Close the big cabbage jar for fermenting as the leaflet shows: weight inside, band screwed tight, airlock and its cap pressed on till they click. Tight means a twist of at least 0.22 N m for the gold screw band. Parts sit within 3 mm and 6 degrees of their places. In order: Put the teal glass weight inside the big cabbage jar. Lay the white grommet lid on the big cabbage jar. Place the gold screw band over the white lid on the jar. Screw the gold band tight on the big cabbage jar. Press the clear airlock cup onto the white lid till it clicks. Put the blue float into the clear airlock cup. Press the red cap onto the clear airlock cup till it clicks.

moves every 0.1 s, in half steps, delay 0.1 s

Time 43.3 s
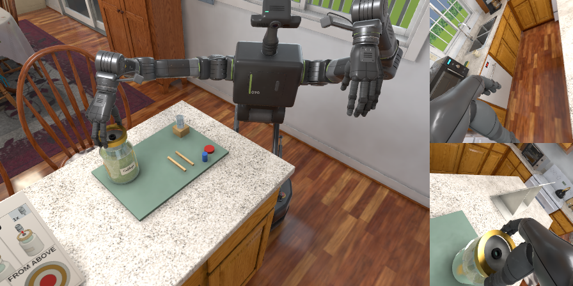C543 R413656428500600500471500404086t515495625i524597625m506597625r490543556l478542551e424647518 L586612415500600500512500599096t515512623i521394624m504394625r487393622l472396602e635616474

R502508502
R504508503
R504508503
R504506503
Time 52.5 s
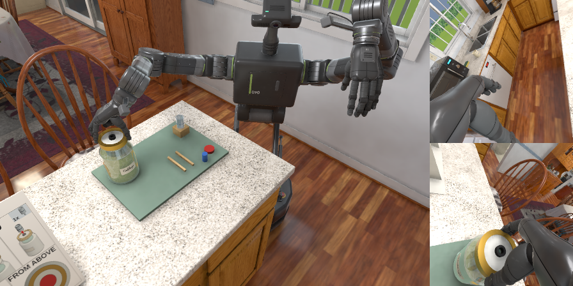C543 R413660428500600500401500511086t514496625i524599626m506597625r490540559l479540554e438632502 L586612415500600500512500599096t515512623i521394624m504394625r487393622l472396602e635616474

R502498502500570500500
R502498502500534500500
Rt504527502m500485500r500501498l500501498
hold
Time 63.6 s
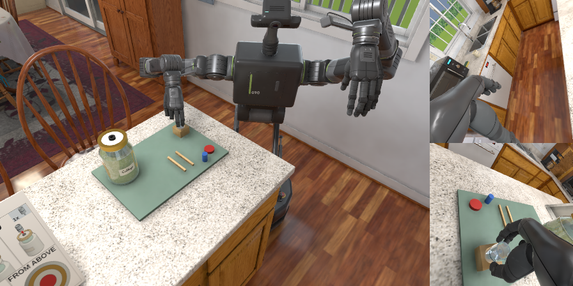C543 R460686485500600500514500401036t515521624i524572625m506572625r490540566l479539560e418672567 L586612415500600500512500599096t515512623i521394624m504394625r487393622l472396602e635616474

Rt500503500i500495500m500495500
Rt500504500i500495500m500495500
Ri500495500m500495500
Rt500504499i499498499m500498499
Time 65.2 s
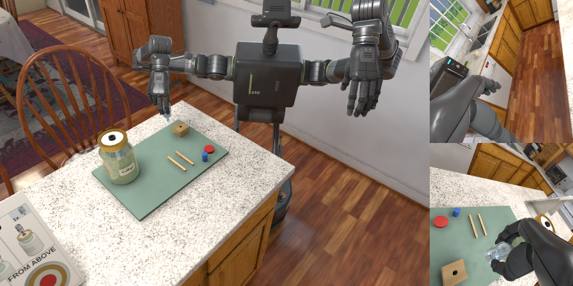C543 R447660469501600500492500400025t515525624i524566625m505566625r490541558l479540553e416654550 L586612415500600500512500599096t515512623i521394624m504394625r487393622l472396602e635616474

R434448423500524502500e509448449
R434448423500524502500r499501499l500501499e513446450
R436448425498524502500e517446448
R436450423498526502500e522446445
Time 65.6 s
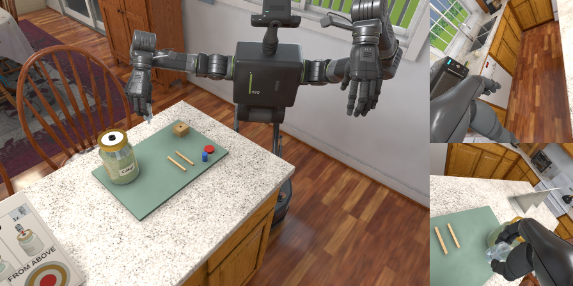C543 R434650453501600501476501403025t515525624i524566625m505566625r490542557l478541551e419643539 L586612415500600500512500599096t515512623i521394624m504394625r487393622l472396602e635616474

R434448423498526502500r500502499e527446440
R434448423500524502500
R436454427500522502500
R441460430497522504500
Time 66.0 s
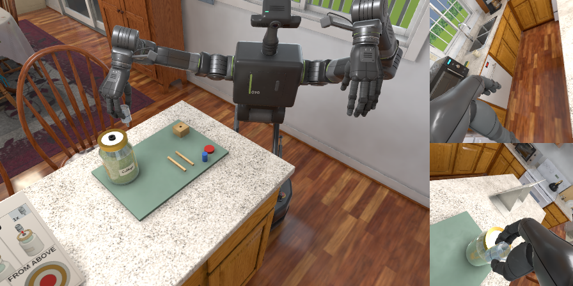C543 R420640436501600501460501409025t515525624i524566625m505566625r490543556l478542551e426632525 L586612415500600500512500599096t515512623i521394624m504394625r487393622l472396602e635616474

R452480445497520504500
R469506465499516504500
R485520485500510502500
R495512495
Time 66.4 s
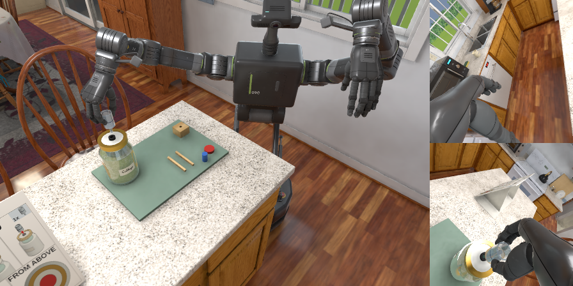C543 R413640428501600501450501414025t515525624i524566625m505566625r490543556l478542551e430629517 L586612415500600500512500599096t515512623i521394624m504394625r487393622l472396602e635616474

R500502500498502502500
hold
hold
hold
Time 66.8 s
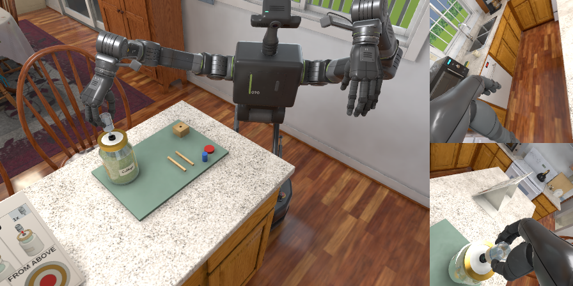C543 R412640427500600500449500414025t515525624i524566625m505566625r490543556l478542551e430629518 L586612415500600500512500599096t515512623i521394624m504394625r487393622l472396602e635616474

hold
hold
R503496505
hold
hold
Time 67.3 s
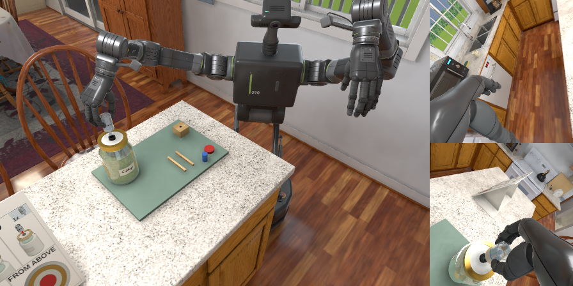C543 R412640427500600500449500414025t515525624i524566625m505566625r490543556l478542551e430629518 L586612415500600500512500599096t515512623i521394624m504394625r487393622l472396602e635616474

hold
R504498501
R504502501
R504506499
R504508501
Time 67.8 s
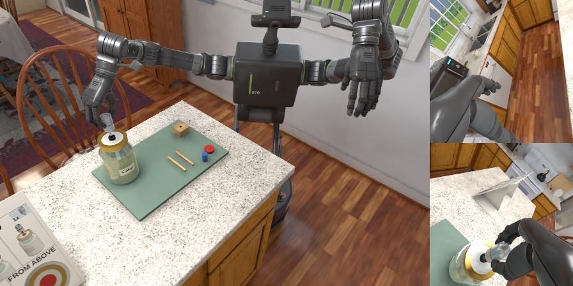C543 R413641427500600500449500414025t515525624i524566625m505566625r490543556l478542551e430629518 L586612415500600500512500599096t515512623i521394624m504394625r487393622l472396602e635616474

R504508503
R502508502
R502508502t502525492m501489496
R504508501
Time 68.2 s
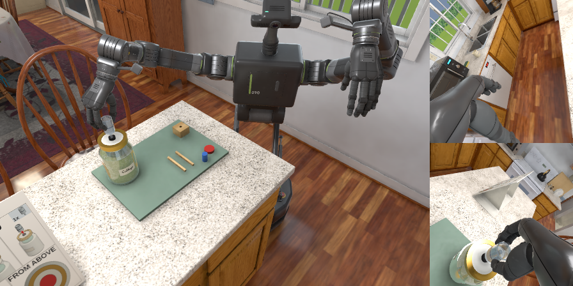C543 R412644427500600500449500414025t515525624i524566625m506566625r490543556l478542551e429631519 L586612415500600500512500599096t515512623i521394624m504394625r487393622l472396602e635616474

R504508503
R504508503
R502508502
R502508502
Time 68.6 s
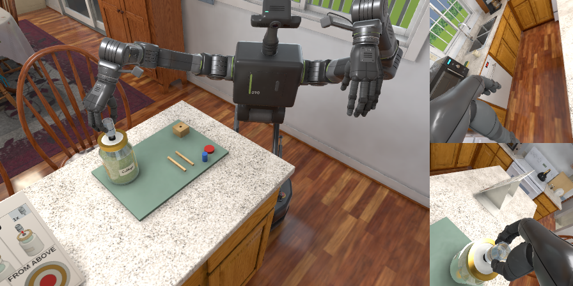C543 R413646427500600500449500414025t515525624i524566625m507566625r490543556l478542551e428632519 L586612415500600500512500599096t515512623i521394624m504394625r487393622l472396602e635616474

R502506502
R504506503
R504506503
R504508501
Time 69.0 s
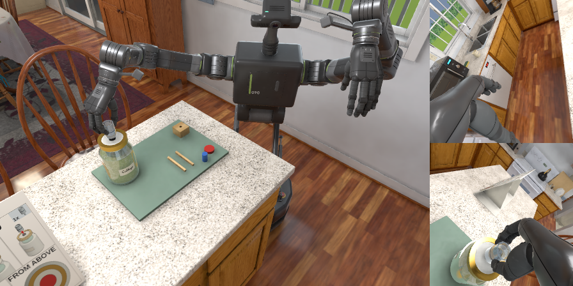C543 R413648427500600500449500414025t515525624i524566625m507566625r490543556l478542551e427633520 L586612415500600500512500599096t515512623i521394624m504394625r487393622l472396602e635616474

R502508500
R502508502
R502510502
R502514502
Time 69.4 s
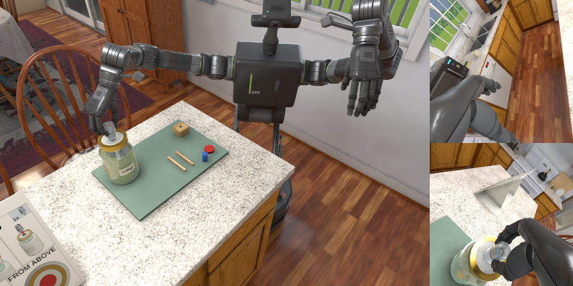C543 R413649427500600499449499414025t514526624i524566625m507566625r490543556l478542551e427634520 L586612415500600500512500599096t515512623i521394624m504394625r487393622l472396602e635616474

R504514503502500498500
R502498500502500500500t504525492
R502496500
hold
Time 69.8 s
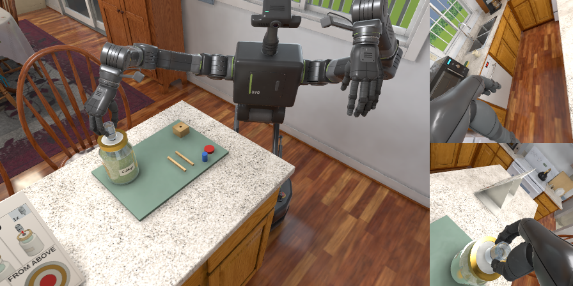C543 R413649427500600500449500414025t515525624i524565625m507566625r490543556l478542551e427634520 L586612415500600500512500599096t515512623i521394624m504394625r487393622l472396602e635616474

hold
hold
hold
R504498503500498498500t502514497i499493498m499493498
Rt500501500i500499500m500499500
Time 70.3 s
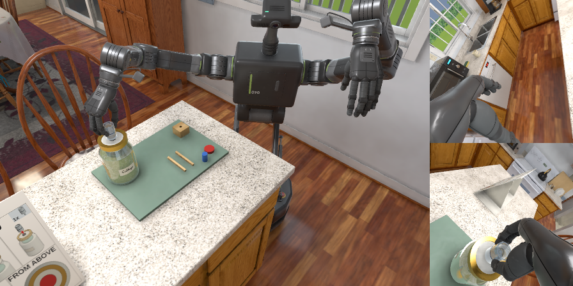C543 R413649427500600500449500414026t515526624i524566625m506566625r490543556l478542551e427634520 L586612415500600500512500599096t515512623i521394624m504394625r487393622l472396602e635616474

Rt500499500i500501500m500501500
R504496501t500499500i500502500m501502500
R504486503t500498500i500502500m500502500
R504470503t500498500i500502500m500502500
